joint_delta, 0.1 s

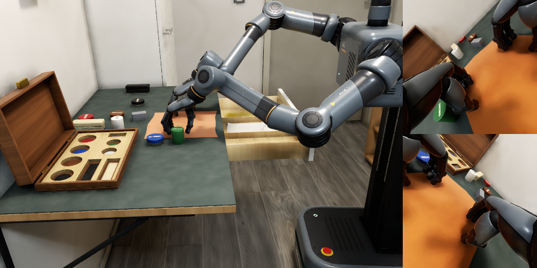R joints 103 36 -116 82 68 -34 76, 722 -8 818, 7 0 -100, 97 23 6, 40, tips 17 19 123, 26 75 124, 6 75 124, -15 75 121. L joints 45 35 -34 89 31 -73 36, 711 156 818, 7 0 -100, -99 11 -7, 40, tips 16 -19 123, 26 -75 125, 6 -75 124, -15 -75 121. Torso joints 504. Base. Camera 506 1247 1296, 11 -90 -41, -99 -10 -4

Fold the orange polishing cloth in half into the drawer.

R493489501481510503488489t500505500i499491500m500495500r500495500 L506494496481501510496482t501495500i500505500m500505500r500505500 B500500500
